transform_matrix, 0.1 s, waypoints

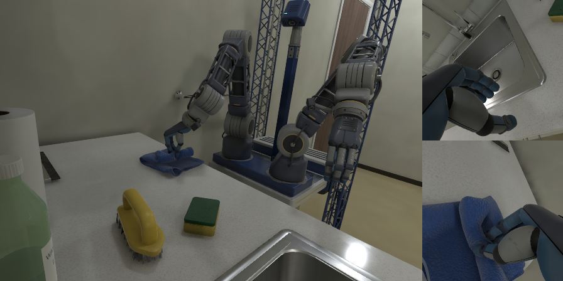R 622 -64 951, 0 0 -100, 52 -85 0, 2, tips 14 29 105, 17 46 106, 1 42 106, -11 38 102. L 560 407 1048, 0 0 -100, -94 -35 0, 40, tips 13 -13 105, 18 -66 105, 3 -66 105, -11 -66 102. Camera 1083 568 1245, -68 -67 -30, -72 69 7
right matrix: 0.852 0.524 -0.003 0.622 0.524 -0.852 -0.005 -0.064 -0.005 0.003 -1.000 0.951; gripper: 0.002; thumb: 0.014 0.029 0.105; index: 0.017 0.046 0.106; middle: 0.001 0.042 0.106; ring: -0.011 0.038 0.102
left matrix: 0.348 -0.937 -0.003 0.560 -0.937 -0.348 -0.001 0.407 -0.001 0.004 -1.000 1.048; gripper: 0.040; thumb: 0.013 -0.013 0.105; index: 0.018 -0.066 0.105; middle: 0.003 -0.066 0.105; ring: -0.011 -0.066 0.102

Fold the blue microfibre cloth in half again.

right matrix: 0.855 0.518 -0.001 0.622 0.518 -0.855 -0.003 -0.065 -0.003 0.002 -1.000 0.951; gripper: 0.000; thumb: 0.014 0.045 0.098; index: 0.017 0.038 0.102; middle: 0.004 0.042 0.104; ring: -0.012 0.047 0.103
left matrix: 0.348 -0.937 -0.003 0.559 -0.937 -0.348 0.000 0.407 -0.001 0.003 -1.000 1.048; index: 0.017 -0.066 0.105
